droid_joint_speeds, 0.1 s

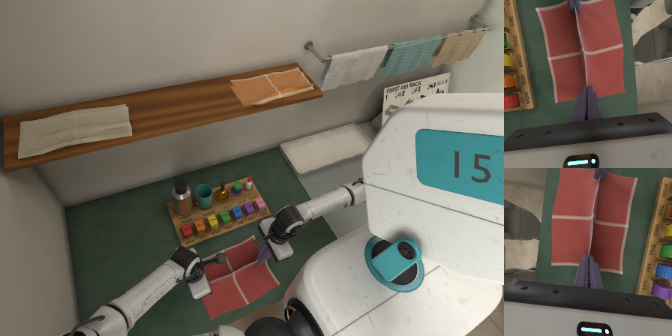R joints 53 16 -88 107 -127 80 1, 315 43 790, 1 20 -98, 100 -3 0, 2. L joints 77 67 -114 122 -108 52 -33, 320 240 792, 0 -21 -98, -100 3 0, 2. Torso joints 405. Base. Camera 39 354 1792, 50 -37 -79, -47 -88 12

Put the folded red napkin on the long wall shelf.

[0.02, 0.02, 0.01, 0.05, 0.02, 0.03, 0.02, 1.00, 0.03, 0.02, 0.02, 0.05, 0.01, 0.05, 0.02, 1.00, 0.000, 0.000, 0.000, 0.00]
